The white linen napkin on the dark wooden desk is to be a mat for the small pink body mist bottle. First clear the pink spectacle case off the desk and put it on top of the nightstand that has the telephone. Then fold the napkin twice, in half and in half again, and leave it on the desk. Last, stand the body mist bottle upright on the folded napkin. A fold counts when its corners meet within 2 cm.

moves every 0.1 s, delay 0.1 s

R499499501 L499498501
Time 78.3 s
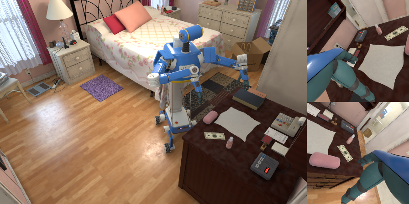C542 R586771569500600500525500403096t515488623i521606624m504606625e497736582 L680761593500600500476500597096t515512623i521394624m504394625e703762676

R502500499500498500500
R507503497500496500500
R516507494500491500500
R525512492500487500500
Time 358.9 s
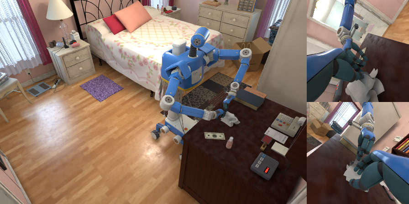C542 R636813552538590522578456544024t515527624i521567625m504566625e522761541 L650807564502590457570530565000t514460625i516447626m506455563e701726661

Rt509505500i501509501m500503501
Rt535520494i502526500m500520505
Rt549539480i504559486m500553500
Rt541554464i504560477m500568488
Rt508559456i504547473m501563473
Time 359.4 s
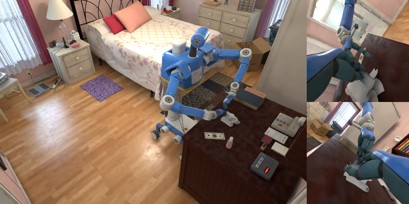C542 R636813552538590522578456544037t558552614i523607622m504602630e522761541 L650807565502590457570530565000t514460625i517448626m506455563e701726661

Rt493542466i504527482
Rt494517484i503510491m501511491
Rt497502499i500501499m500497503
Rt498488509i496475515m499463520
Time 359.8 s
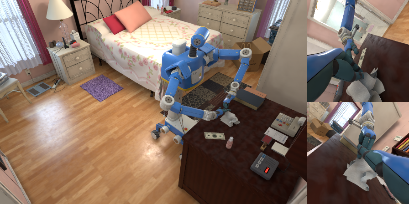C542 R636814552538590522579457544025t562601575i524632608m505649606e522761541 L651806565501590456570530565000t513460625i517448626m506456562e701726662

Rt489475513i494446521m499417508
Rt477463509i495423514m501406473 Lm500499500
Rt466456497i498438503m503435454
Rt474467494i500467496
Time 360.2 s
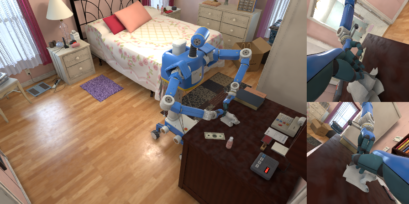C542 R636813552538590522578456544000t544572589i517570629m505555604e522761541 L650807564501590457570530565000t513460625i517448626m506455563e701726661

Rt484482495
Rt493493497i500497499m500498493
Rt496497498i500496499m500499494
Rt498497498
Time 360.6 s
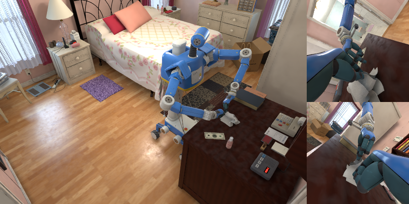C542 R636813552538590522578456544000t523546582i517550625m506543578e522761541 L650807565502590457570530565000t513460625i517448626m506455562e701726661

R501500503500500499500
R504504508501500497500i500501500
R507508513502500495500
R509512515503500494500
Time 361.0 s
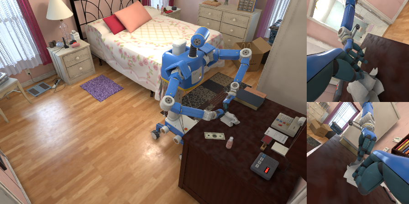C542 R637815554540589523577454544000t521544581i517547624m506543574e522762541 L650807565502590457570530565000t513460625i517448626m506455562e701726661

R508513513503500495500
R505512509
R503509505
R501507502
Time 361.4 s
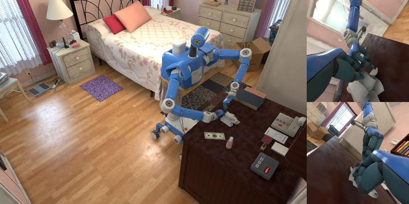C542 R640820558545585526574448542000t521544581i517548624m506543574e523771543 L650807565502590457570530565000t513460625i517448626m506455562e701726661

R500505501
R500504501
R500502501
R500501501
